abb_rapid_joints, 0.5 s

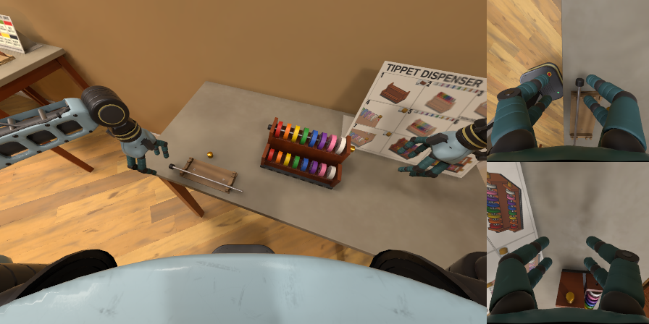R joints 65 100 -72 98 -79 74 17, 392 -520 105, 15 13 -98, -93 35 -10, 52, tips 18 -34 131, 19 34 131, -19 33 131, -19 -34 131. L joints 89 74 -96 120 87 -84 -154, 403 291 87, 0 -1 -100, 94 -35 0, 52, tips 19 34 131, 19 -34 131, -19 -34 131, -19 34 131. Torso joints 703. Base. Head 0 58. Camera 121 -1 539, 53 0 -85, 0 -100 0
T_ROB_R: MoveAbsJ [64.5,99.8,-71.6,97.8,-79.0,74.3,16.9], vmax, fine, tool0;
T_ROB_R: g_MoveTo 52.4;
T_ROB_R: Set_thumb [18.5,-34.4,131.0];
T_ROB_R: Set_index [18.6,34.2,130.9];
T_ROB_R: Set_middle [-18.6,33.5,130.9];
T_ROB_R: Set_ring [-18.6,-33.6,131.0];
T_ROB_L: MoveAbsJ [89.2,74.2,-95.5,120.4,86.8,-84.3,-153.9], vmax, fine, tool0;
T_ROB_L: g_MoveTo 52.0;
T_ROB_L: Set_thumb [18.6,33.9,130.9];
T_ROB_L: Set_index [18.6,-34.3,131.3];
T_ROB_L: Set_middle [-18.6,-33.7,131.3];
T_ROB_L: Set_ring [-18.6,33.6,130.9];
Set_torso [703.4];
Set_base [0.0,0.0,0.0];
Set_head [0.1,58.1];

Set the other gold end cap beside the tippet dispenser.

T_ROB_R: MoveAbsJ [66.0,100.8,-67.6,108.8,-78.4,76.2,27.8], vmax, fine, tool0;
T_ROB_R: g_MoveTo 52.9;
T_ROB_R: Set_thumb [18.5,-34.0,131.1];
T_ROB_R: Set_index [18.6,34.9,130.5];
T_ROB_R: Set_middle [-18.6,33.8,131.0];
T_ROB_R: Set_ring [-18.6,-33.9,131.0];
T_ROB_L: MoveAbsJ [89.2,74.1,-95.5,120.4,86.7,-84.4,-153.8], vmax, fine, tool0;
T_ROB_L: g_MoveTo 52.6;
T_ROB_L: Set_thumb [18.6,34.1,130.9];
T_ROB_L: Set_index [18.6,-34.2,131.5];
T_ROB_L: Set_middle [-18.6,-33.1,131.3];
T_ROB_L: Set_ring [-18.6,33.5,131.5];
Set_base [-0.1,0.1,0.0];
